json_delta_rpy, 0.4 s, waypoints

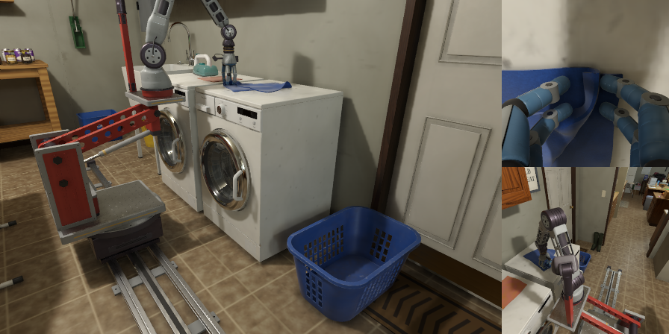R 657 -155 882, -1 1 -100, 27 96 1, 33, tips 18 -24 147, 18 24 147, -18 25 147, -18 -24 147. Base. Camera -329 -1639 1122, 56 73 -39, 79 -61 0

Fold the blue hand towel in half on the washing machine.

{"arm": {"position": {"x": 0.1, "y": -0.7, "z": 21.0}, "rotation": {"roll": 0.0, "pitch": 0.0, "yaw": -0.2}, "grip": 0.28, "thumb": {"thumb_x": 0.0, "thumb_y": -1.6, "thumb_z": 0.0}, "index": {"index_x": 0.0, "index_y": 1.6, "index_z": -0.1}, "middle": {"middle_x": 0.0, "middle_y": 1.0, "middle_z": -0.2}, "ring": {"ring_x": 0.0, "ring_y": -1.1, "ring_z": -0.2}}}
